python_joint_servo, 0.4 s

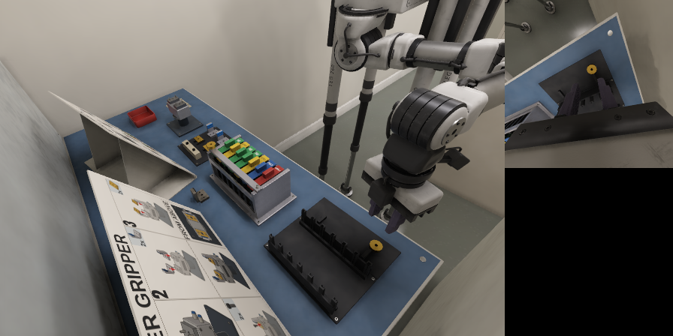R joints -94 95 83 103 -97 -96 7, 606 334 111, 0 -1 -100, 28 96 -1, 33. Torso joints 625. Base. Camera 940 423 535, -39 -62 -68, -77 62 -12
arm.servo_j([-1.647, 1.659, 1.440, 1.800, -1.695, -1.676, 0.117])
arm.gripper.move(0.033)
torso.move(0.625)
base.move(0.000, 0.000, 0.000)

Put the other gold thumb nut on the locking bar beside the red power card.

arm.servo_j([-1.651, 1.600, 1.510, 1.807, -1.617, -1.625, 0.122])
torso.move(0.630)
